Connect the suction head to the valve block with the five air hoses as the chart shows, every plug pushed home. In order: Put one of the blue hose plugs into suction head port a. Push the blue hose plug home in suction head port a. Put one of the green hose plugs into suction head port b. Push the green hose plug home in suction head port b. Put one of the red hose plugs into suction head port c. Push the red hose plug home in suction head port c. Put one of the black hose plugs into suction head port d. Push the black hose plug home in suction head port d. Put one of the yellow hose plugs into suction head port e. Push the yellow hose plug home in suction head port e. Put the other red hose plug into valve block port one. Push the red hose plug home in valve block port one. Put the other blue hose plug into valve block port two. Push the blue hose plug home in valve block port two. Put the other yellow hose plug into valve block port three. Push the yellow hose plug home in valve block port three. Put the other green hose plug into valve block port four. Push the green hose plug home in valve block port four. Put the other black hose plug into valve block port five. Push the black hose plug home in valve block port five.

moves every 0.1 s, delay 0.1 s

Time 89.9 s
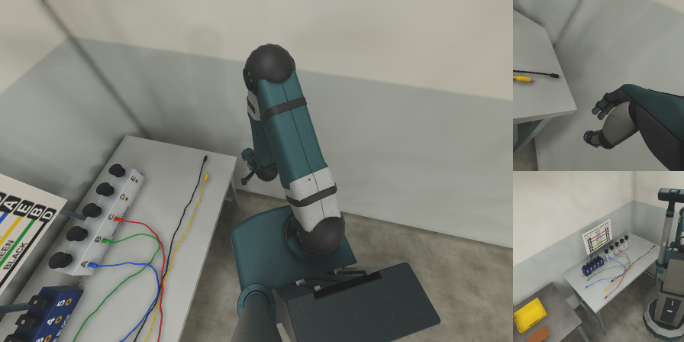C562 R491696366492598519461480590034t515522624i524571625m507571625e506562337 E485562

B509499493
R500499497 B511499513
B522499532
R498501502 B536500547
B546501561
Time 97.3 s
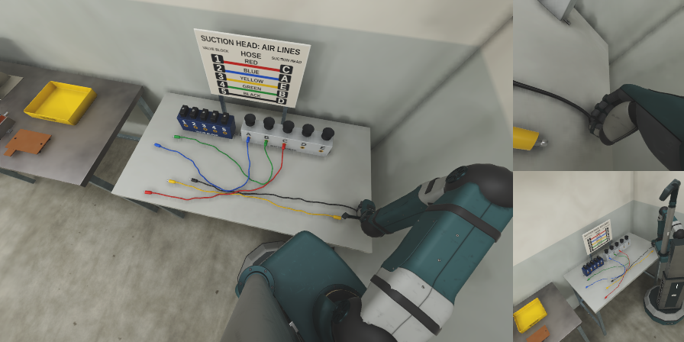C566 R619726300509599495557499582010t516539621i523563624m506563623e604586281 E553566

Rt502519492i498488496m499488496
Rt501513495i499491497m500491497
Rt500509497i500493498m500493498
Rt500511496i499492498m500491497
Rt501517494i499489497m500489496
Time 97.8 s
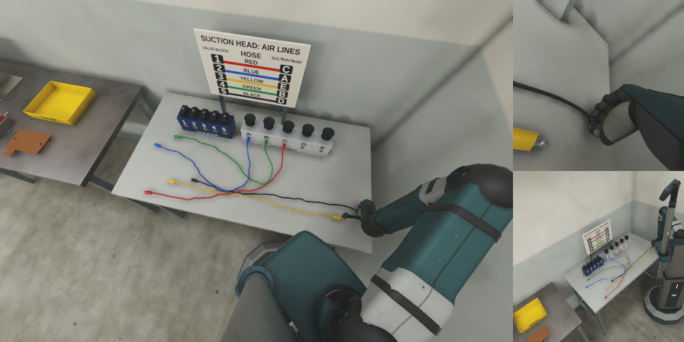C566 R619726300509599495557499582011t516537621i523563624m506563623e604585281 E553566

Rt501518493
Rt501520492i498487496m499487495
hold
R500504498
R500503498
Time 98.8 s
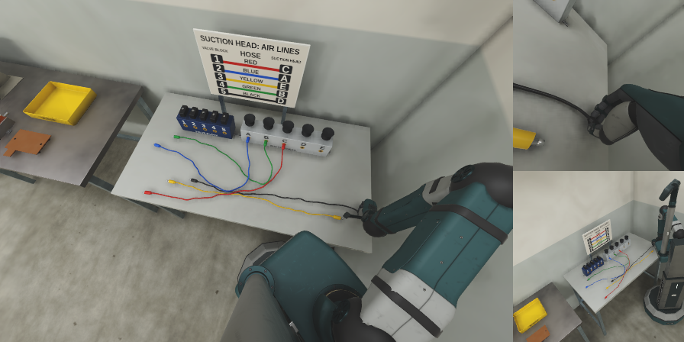C566 R619722300509599494556500583010t516537622i522562624m507561624e603582280 E553566

R502470511491488498500
R503474515489485498500t500515494i499492497m500492496
R503477516489484499500
R502479516489484499500t500514495i499493498m500493497
R502479515489484499500t501517493i499492497m499492496
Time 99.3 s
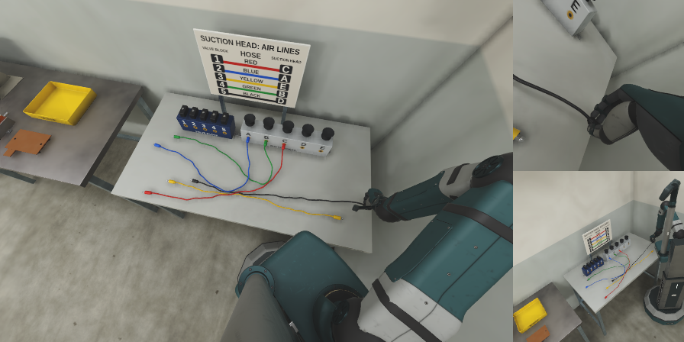C566 R620708305514597480536513592011t516536623i523562624m507561624e597567276 E553566

R502479516490484499500t501514495i499493498m499494498
R501480516490484499500t501516494i499491497m499491497
R498482516490483499500
R494484516491483500500
R490488517492483500500t500515495
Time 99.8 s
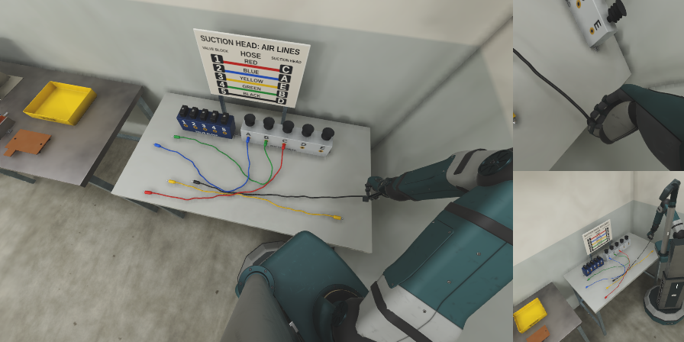C566 R621698313524592469508530595000t516544620i523557623m505556622e590559275 E553566

R485492518492482500500t501509497i499495499m500496499
R480495519493482500500t499490506i501503503m501502504
R485498513496488500500t499491505
R493500505t499494504i501500502m501500503
Rt500502501i500496500m500496500
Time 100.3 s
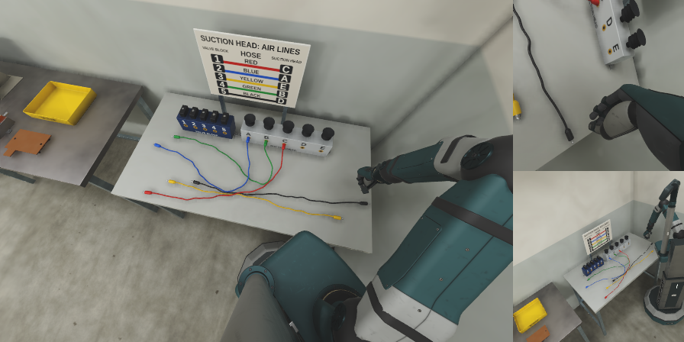C566 R614695320533588466484540590002t515540624i523559625m506555625e584557277 E553566

R501500499500500500500i500494500m500495500
R500500500t500503500i500494500
Rt500505499i500498499m500498499
R500500500t501517493i498492496m499492495
Rt502520492i498492496m499490495
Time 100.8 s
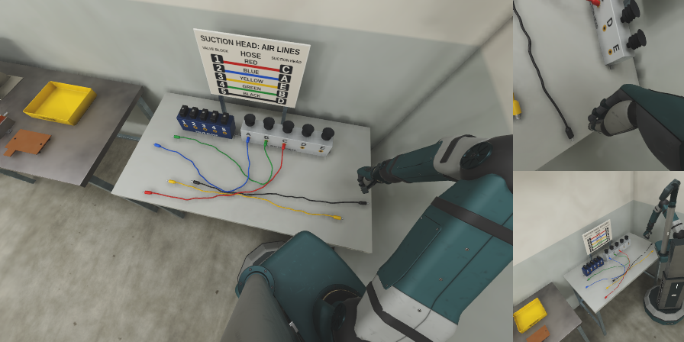C566 R614695320533588466484540590000t515543625i524552625m506551626e584558278 E553566

Rt501511496i499496499m499494498
R501501498502502499500t501507497i499498499m500497498
R504503496504504499500t500495500i500506500m500507500
R508506493507507498500t500482500i502514500m500518500
R510509490510509497500t500478501i501516501m500518501
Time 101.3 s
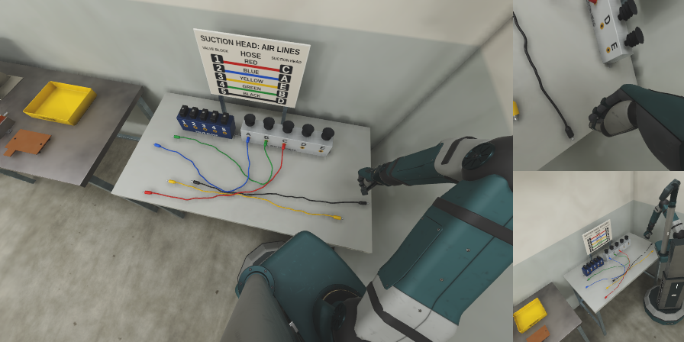C566 R615695319533589468488537592000t516543623i524555625m506554625e584558277 E553566

R511511489512511496500t499482501i500513501m500514501
R512511488513512496500i499507500m500507500
R512511488513512496500
R512512487513511496500
R512512487513511495500
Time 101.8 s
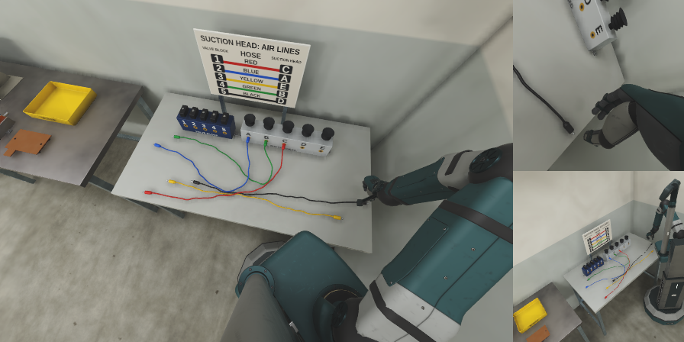C566 R621701314534592481509517598034t515523625i524571625m506571625e590561277 E553566

R513512487514511495500
R513512487514511496500
R512512487513510496500
R512512488513510496500
R512512488514510496500
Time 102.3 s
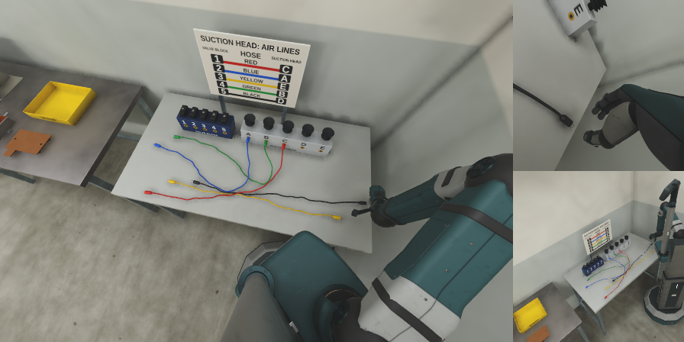C566 R627707309538592496528492596034t515522625i524571625m506572625e598570277 E553566

R510511489512508496500
R508509490510506496500
R506505494507504497500
R503502497503502499500
R501501499
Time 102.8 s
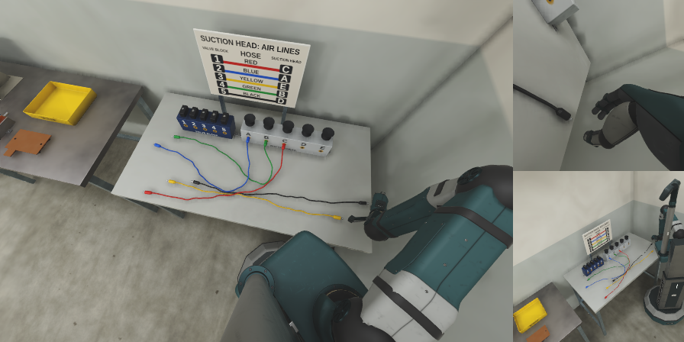C566 R631711305544590508538474589034t515522625i524571625m506572625e605582278 E553566

hold
hold
R497503503497499503500t500501500m500499500
R494506507495499507500
R491509512492498510500
R488512514490497512500
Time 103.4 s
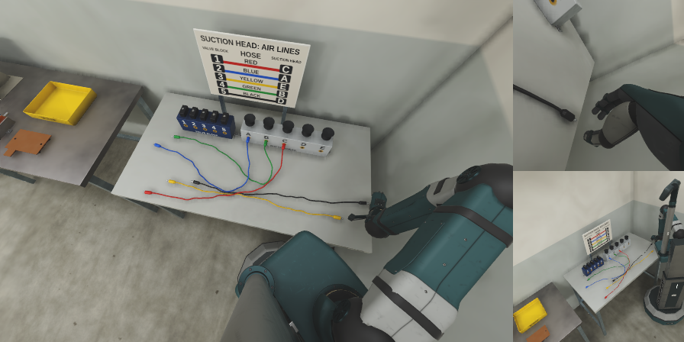C566 R630713306538593504539481590033t515523625i524571625m506571625e604581278 E553566

R488516515490497512500
R489519513491498510500
R493520508494499506500
R497519503
R498517501500500501500
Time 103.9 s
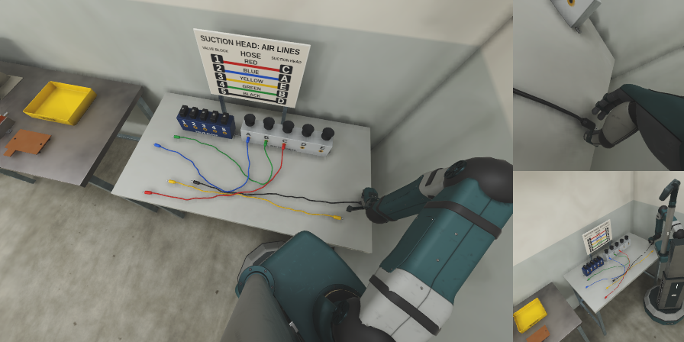C566 R625722311523597491537500593033t515523625i524571625m506571625e601582282 E553566

R499513501
R499507500
hold
R500506498
hold
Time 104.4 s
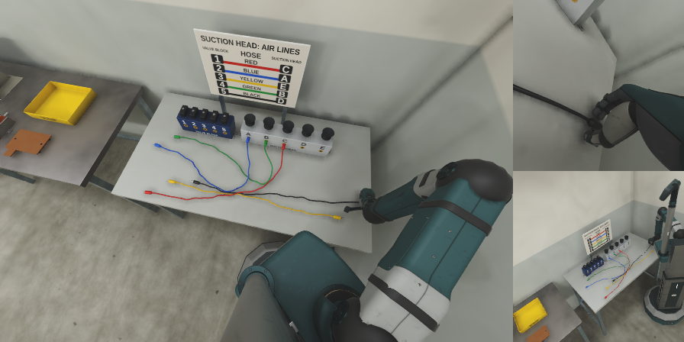C566 R624726312523597492537499593032t515523625i523569625m506571625e601586284 E553566

R500505498499501501500t500506500i501498501m500495500
R502503498500505504500
R504502498501510507500i501498501m500495500
R504504497503513509500t500503500i501496501m500497500
R503506497503513509500t501508498i500497500m500496499
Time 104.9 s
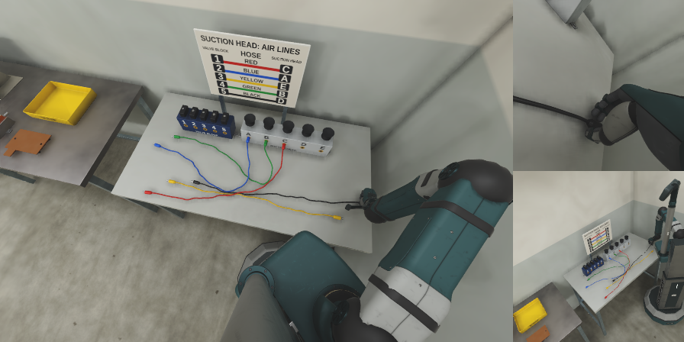C566 R625726312516598493546499589023t515528625i524567625m506565625e602586283 E553566

R502506496502509506500t502521493i499491497m500490496
Rt502518494i499493497m500491496
Rt500510497i499495499
Rt500507498i499497500m499493498
hold
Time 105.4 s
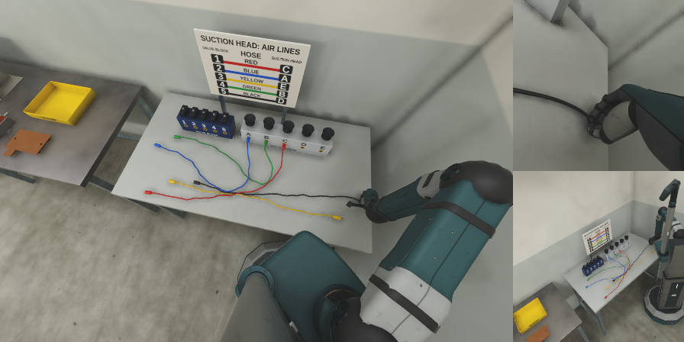C566 R625726312509599495554499584012t516536623i524563624m507563624e603586282 E553566

Rt499506499i499498500m500495499
Rt499507498i499497499m500494498
Rt500516494i499493498m500490496
Rt502524489i499489496m499486493
R501505497
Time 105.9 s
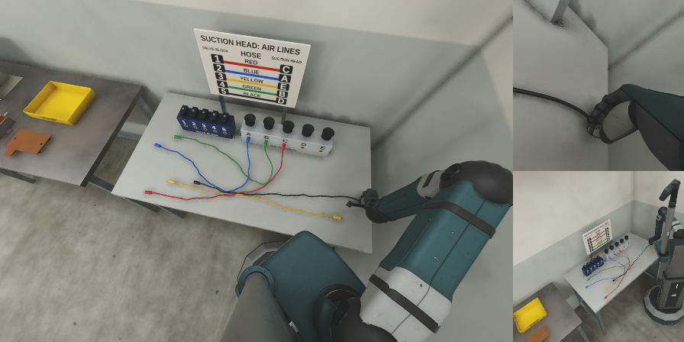C566 R625726312509599495554499584012t516536623i523562624m507563625e603586282 E553566

Rt501524490i498488496m499485494
R501504497
R501502497
R501500497
R501495497
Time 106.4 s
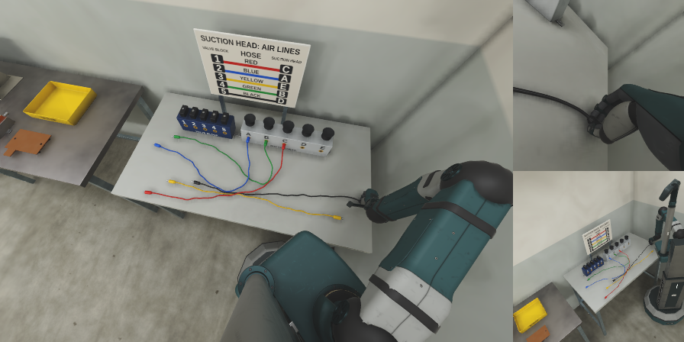C566 R625726312509599495554500584011t516536623i523562624m507562624e603586282 E553566

R501483498499499500500
R501472501499498499500t500518493i499492498m499489495
R501468505495494499500t500517493
R501469508491489499500t499516494i500493498m499490496
R502472511488485498500t499518493m499489495
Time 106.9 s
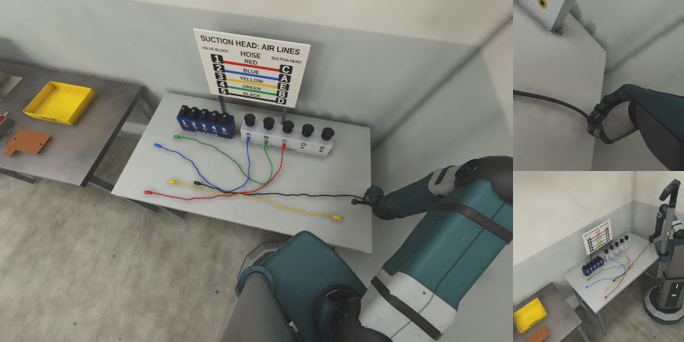C566 R625715313510599490549503587011t516535623i523562625m507562625e600576280 E553566

R501476511488484498500t500521492i499491497m499488495
R501478511489484499500t500518493i499493497m499489495
R501478511489484499500t500516494i499494498m500490495
R501478511489484499500t500518493i499493498m500489495
R500479511490484499500t499516494i499494498m500490495
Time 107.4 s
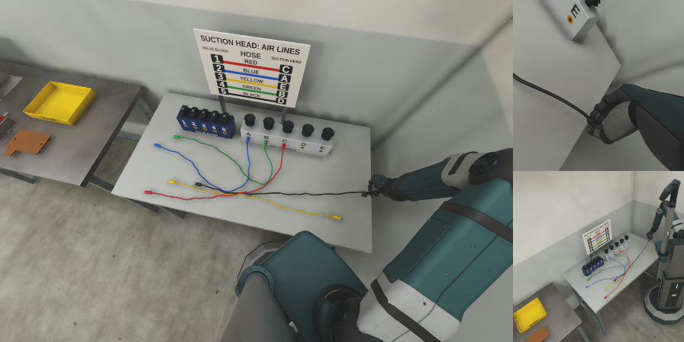C566 R626703318518595475523521595012t515535623i524561624m506562625e594565277 E553566

R496482512491484499500
R492485513491483500500
R487488514491483500500m499490496
R482491515492482500500
R475496515493482500500
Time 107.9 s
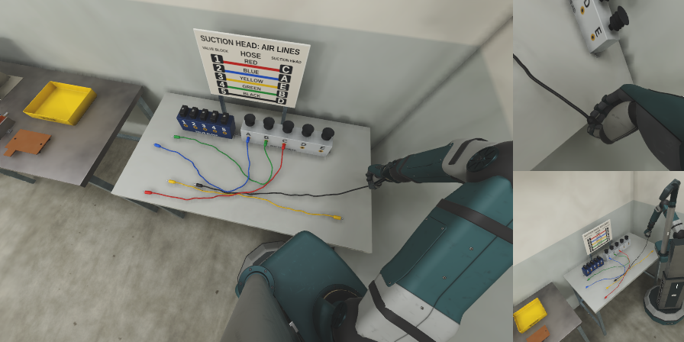C566 R623694324528590467495536593012t515535623i524561624m507562624e588560277 E553566

R469499516494482500500
R463504517495482500500
R459506518495482500500
R457508519495481500500
R456508519496481500500
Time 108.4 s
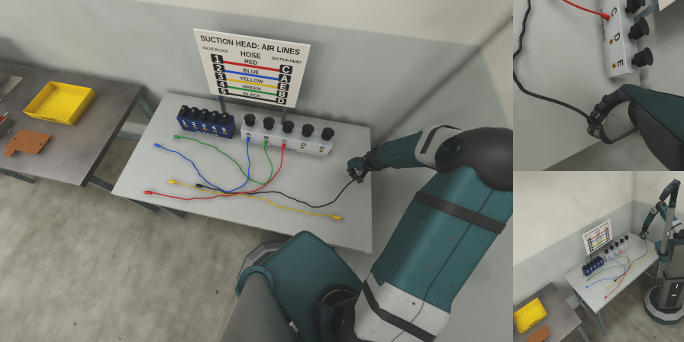C566 R606695332540586469466546582012t515535623i524561624m506562625e580561283 E553566

R456509518496481500500
R455509518496482500500
R455509518496482500500
R455509519496481499500t500518494i499493498m499488495
R456510519496481499500t500520492i499492497m499487494
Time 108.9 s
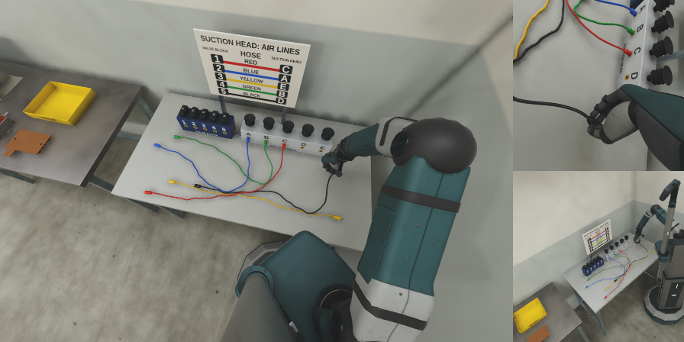C566 R585700342550584477442552563012t515535623i524561624m506562625e568566291 E553566

R456511519496482499500t501523490i499490497m499486493
R457513521496482499500t501525489m499485493
R459516524495481499500t501526489i498489497m499484493
R463521527495482499500i498489496
R468525529495483499500
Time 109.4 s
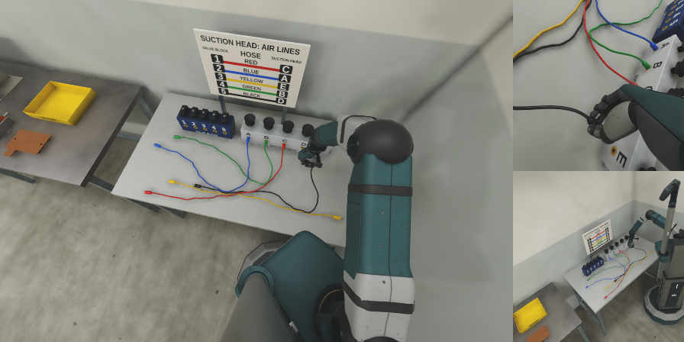C566 R564707354557581488426557535011t514535623i524561625m505561625e555576298 E553566

R475524526496486499500
R482519520497489499500
R490510511499494500500
hold
Rt501523491i499491497m500486494
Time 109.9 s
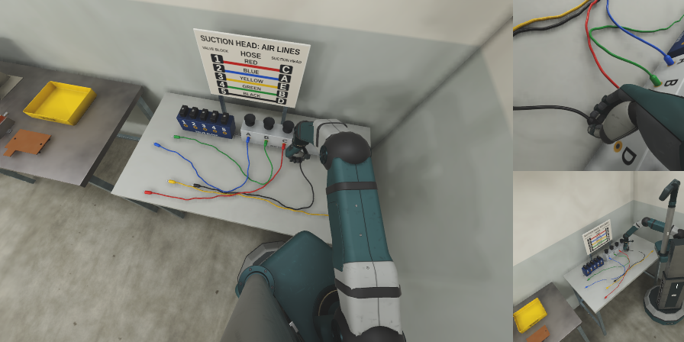C566 R554716364559580495421559517011t514535623i524560624m505561625e548593303 E553566

Rt500517494i499494498m500489495
hold
hold
R502499509502502500500
R504499518503503500500
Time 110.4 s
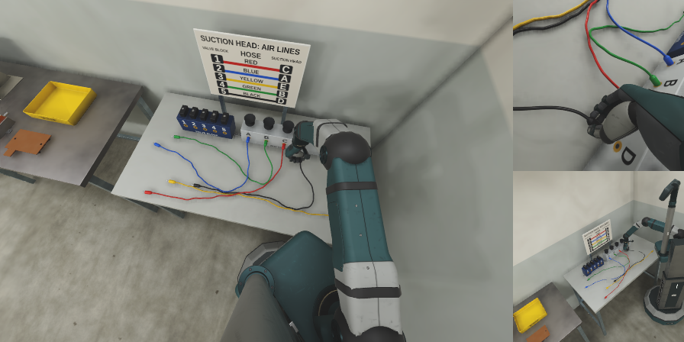C566 R554716364559580495421559518012t514534624i523560625m506561625e548593304 E553566

R504499521503503500500
R504500518502503500500t501520493m500488495
R503499513t501523491i499492497m500487494
R502500509t501521492i499493498
R501499507t501518493i499494498m499488495
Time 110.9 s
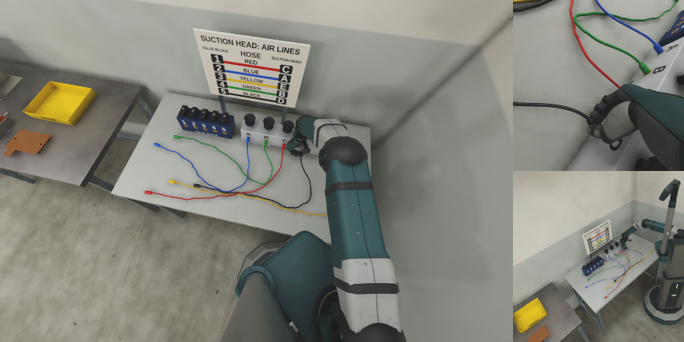C566 R556715373559581495422558524011t514535624i524560624m507561625e549599305 E553566

R501500506
hold
Rt500519493
R501499502t500522491i499492497m499486493
Rt500525489i499490496m499485492
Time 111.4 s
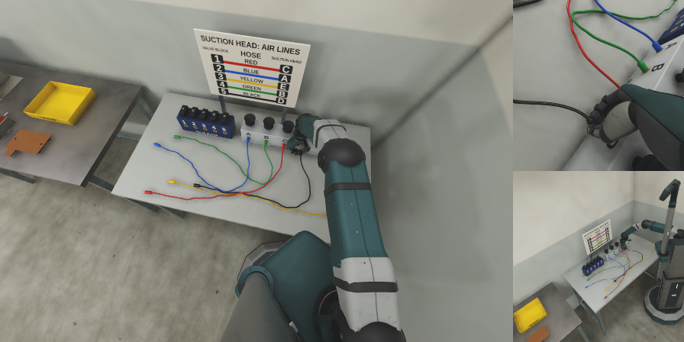C566 R556716375559581495422558523011t515535624i524561625m506561625e549601305 E553566

Rt501526488i498489496m499484492
R500499499t501526489
R499499496
R499500496
R499502498t500520493i499493498m499488495
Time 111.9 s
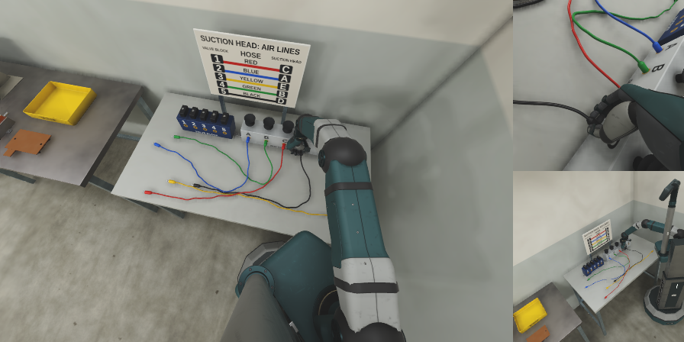C566 R556715374559581495422558524011t515535624i523560624m507561624e549600305 E553566

R500502501t500518493i500494498m499489495
R501501503
R501500504
R501499504
hold
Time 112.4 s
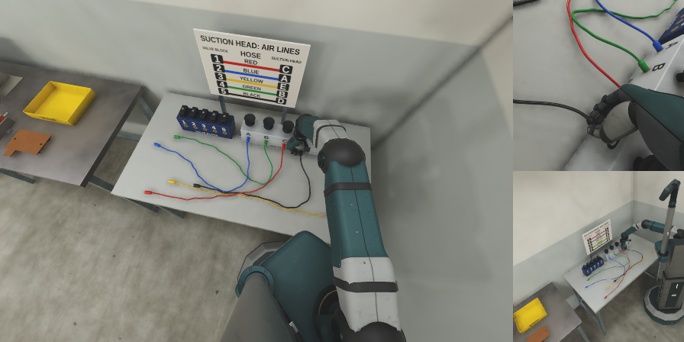C566 R556716375559581495422558524011t515535624i524561625m506561625e549601305 E553566

hold
Rt499519493m499488495
Rt500522491i498492497m499487494
Rt501526488i498490496m499485492
R500500502
R501500504t501527488i498489496m499484492
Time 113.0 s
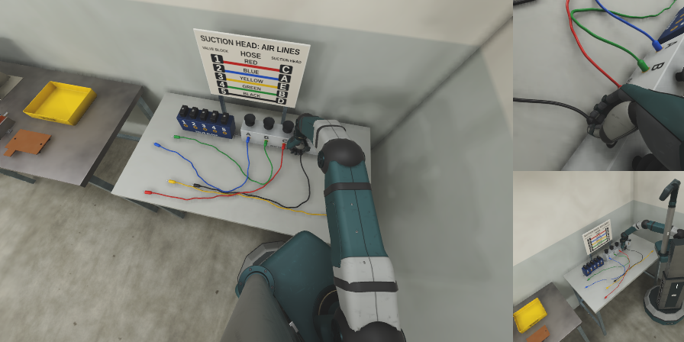C566 R556716375559581495422558524011t515535624i524561624m506561624e549601305 E553566

R501500505t500527489
R501500506
hold
hold
hold
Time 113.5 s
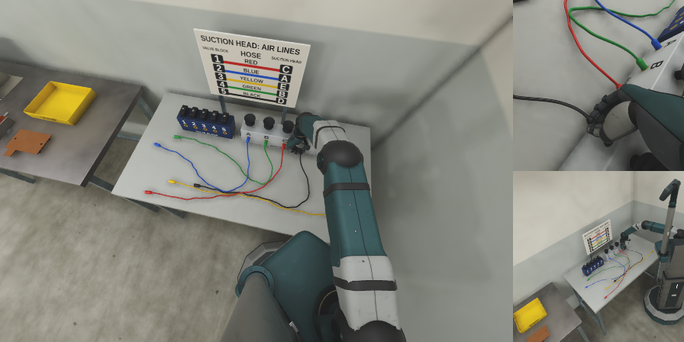C566 R556716377559581495422558523011t516535624i524561624m507560624e549604305 E553566

Rt499521492i499491497m499488495
R501499501t499507498i500497500m500496499
R500499500t500499500i500501500m500501500
Rt500497500i500503500m500503500
R500500499t500496499i500504499m500504499
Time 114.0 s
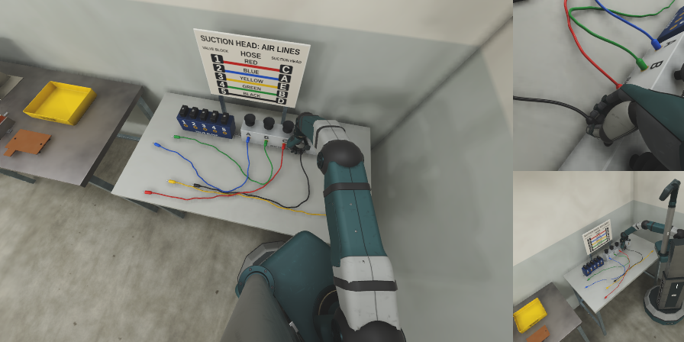C566 R556716376559581495422558524014t516533624i524562625m507562625e549603305 E553566

R500500497500499500500t500497500i500504500
R500501494500494499500t500498500i499500500m500501500
R499501492500487499500t500497501i500499501m500501501
R499502490500483498500t499498500i500500501
R499501490500483498500t499498500
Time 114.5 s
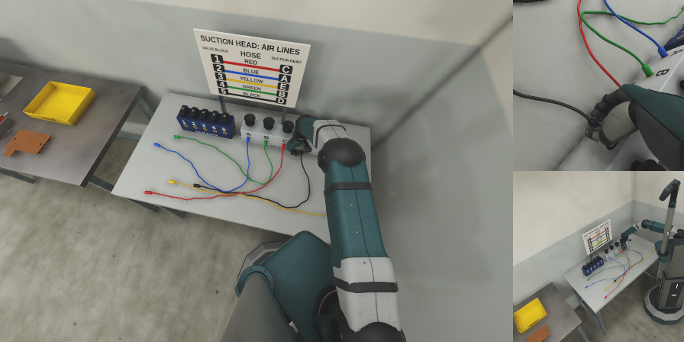C566 R556716374560580503420559514021t516529624i524565625m507565625e549601305 E553566

R499501490499483498500m500501500
R499500491500483498500i500501500
R500501492500483498500
R500501493500484498500
R500501494500484498500
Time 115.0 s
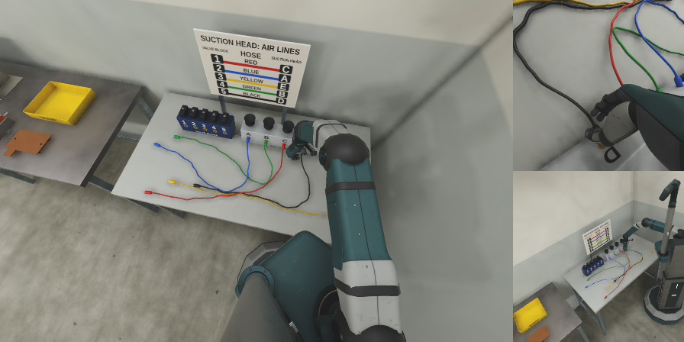C566 R556717371559578521422561490024t515528624i524566625m507566625e548595304 E553566

R500501494500484498500
R501500497500490499500
hold
hold
hold
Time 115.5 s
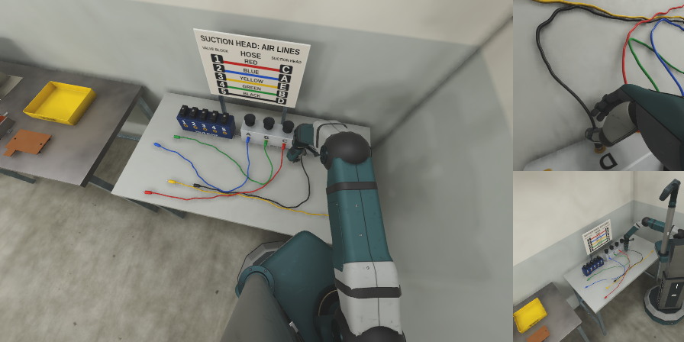C566 R556717369556577531426563476024t515528624i524566626m507566625e548593304 E553566

R501501500t500505500i500495500m500496500
hold
Ri500494500m500495500
R501500500t500504500i500494500m500495500
Rt500504500i500494500m500495500
Rt500504500i500493499m500495500
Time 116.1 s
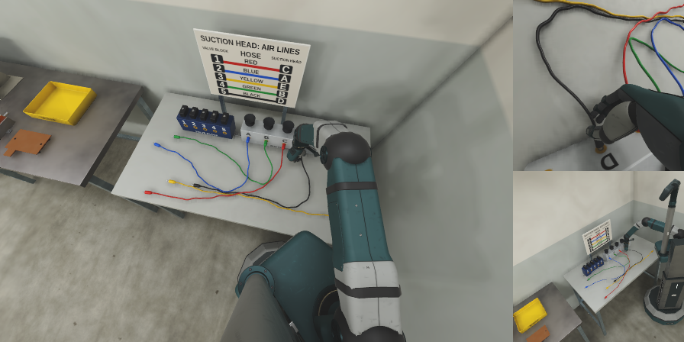C566 R556717369556577531426563477013t515533624i524560626m507561625e548593304 E553566

Rt500504500i499493499m500495500
Rt500505500i499493499m500495500
Rt500506500i499493499m500495500
Rt500507499i499495499m500495500
Rt500508499i499497499m500495500
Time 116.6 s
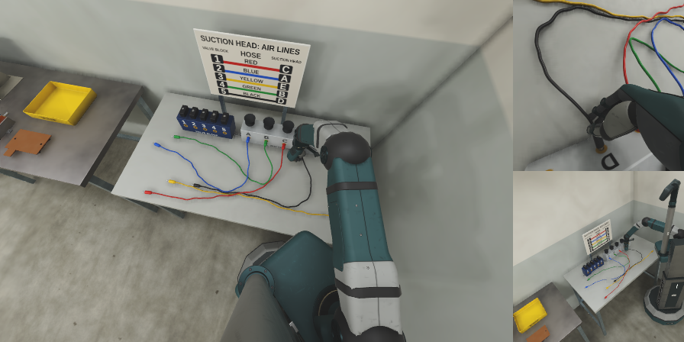C566 R556717369556577531426563477004t515535625i525556627m507553625e548593304 E553566

Rt500505499m499494500
R500500502t502522492i496487495m498491495
R500499503t504539481i494478491m497483489
R501499506t507551468i492471486m497477483
R502499510500500500500
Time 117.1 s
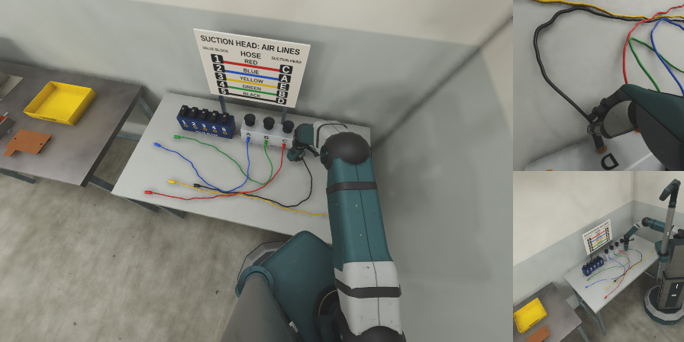C566 R556717370556577531426563477001t515537625i524555626m506551626e548593304 E553566

R503499512
R503499515
R503498516
R502497517
R502496517
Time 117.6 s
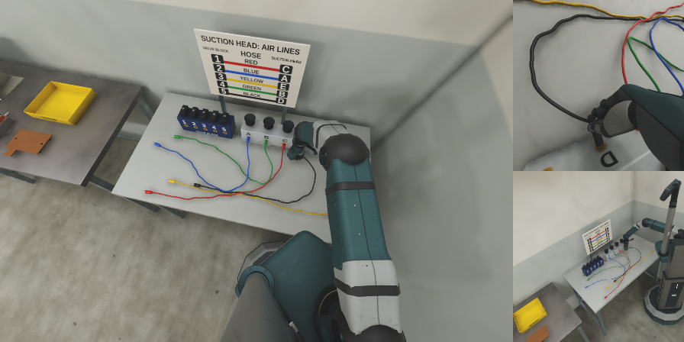C565 R556717371556578529426562476000t516539625i525553626m507553626e548595305 E553566

R502496516
R502497514
R502498512
R503500512
R504502511
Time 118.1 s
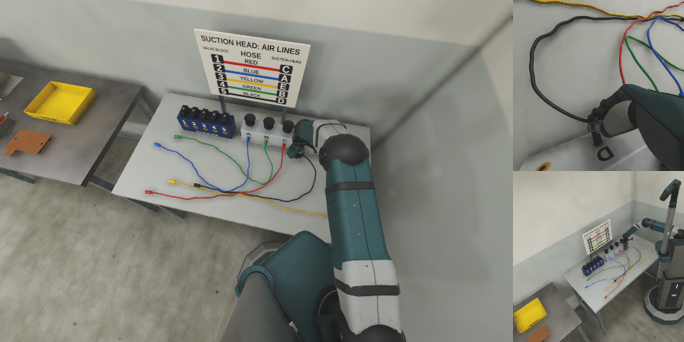C565 R556716373556578529426562476000t516540625i525553626m507554626e548596305 E553566

R503502507
R502502503
R502501503
hold
Ri492474486
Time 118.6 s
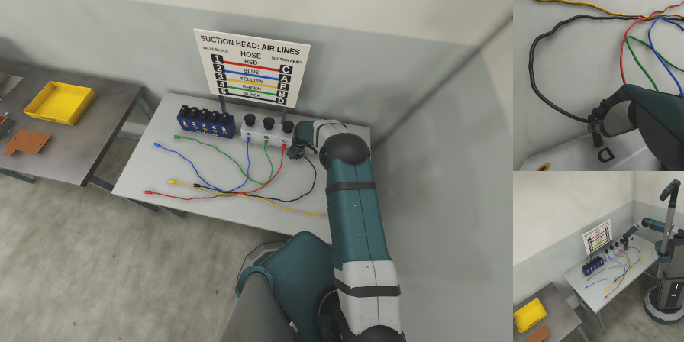C566 R556716372556577530426563476000t516539625i524553626m507553626e548594304 E553566

hold
Rt506547471i492474487m497475484
R502501503t504534482i495484492m498484490
Rt501506496i499506500m500504497
R502501503t500486500i500512499m500516499
R501501502t500481500i500518499m500518499
R500501500t499478500i499517498m500516500
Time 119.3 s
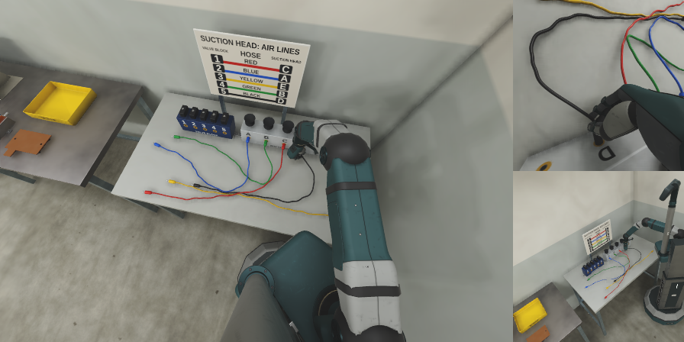C566 R556716372556577531426563477012t516535624i524561626m507562625e548594304 E553566

R498500496t499490499i499510499m500506500
R493493489501502500500t500498500i500502500
R487486481502505501500i500498501m500499501
R485481478504510502500t500502501
R486480477505515503500
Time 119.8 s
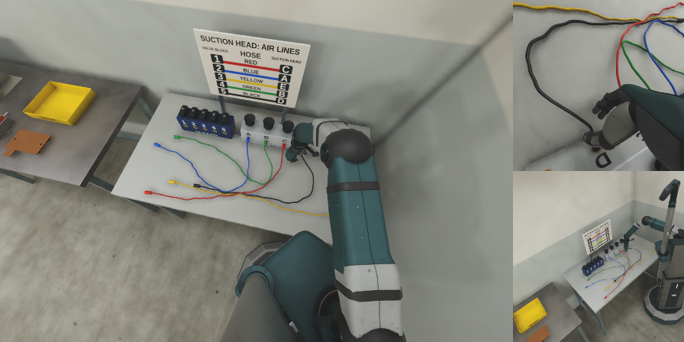C566 R553713367556577530424563482036t515521624i524572625m507572625e547589302 E553566

R490483479505518503500t500501500
R493486481504518504500
R496489482504518504500
R498490482505518504500
R501491481505518504500
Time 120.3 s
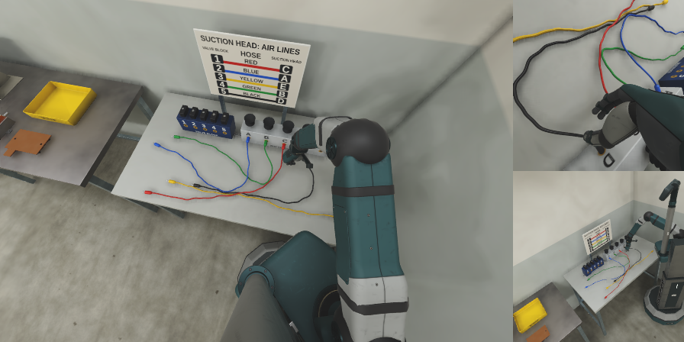C566 R549705356559579519419558512035t515522625i523572626m507572626e544575297 E553566

R505493481505518505500
R508495481505518505500
R511497480505518505500
R514498480505517505500
R516500480504517505500
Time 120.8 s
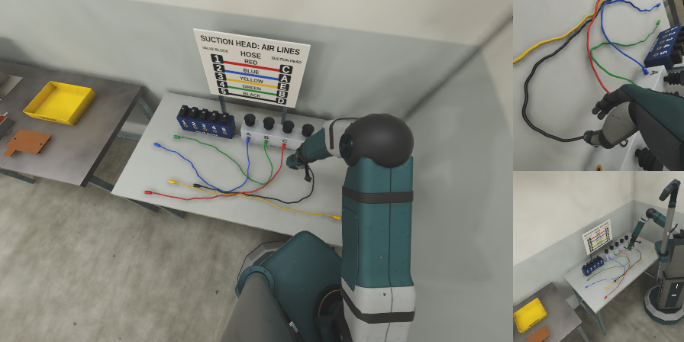C566 R552702346556582507424549542035t515522625i523572626m507572626e547566293 E553566

R518500480505518505500
R518501480505518505500
R518500480505517505500
R519501480505517505500
R519501480505518505500
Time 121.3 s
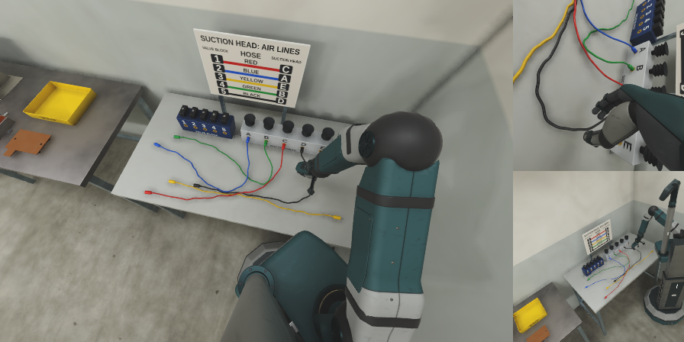C566 R560703335550587498437538568035t515522625i523572626m507572626e552562290 E553566

R519501481505518505500
R519500481505517505500
R518500481506517505500
R518501481506517505500
R519501481506517505500
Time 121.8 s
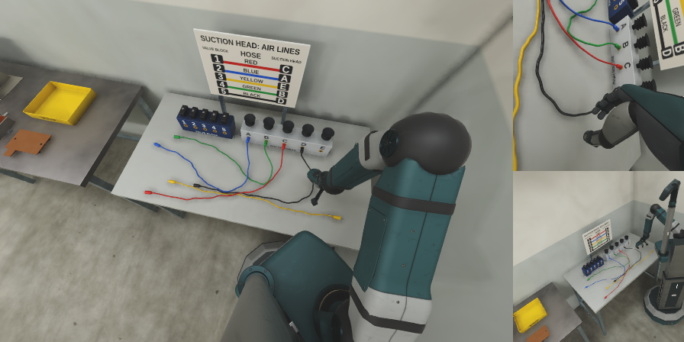C566 R569703325540591493460525588035t515522625i523572626m507572626e559560289 E553566

R519501480505517505500
R518501480506517505500
R519502479506518505500
R520503479506518505500
R520504478505517505500
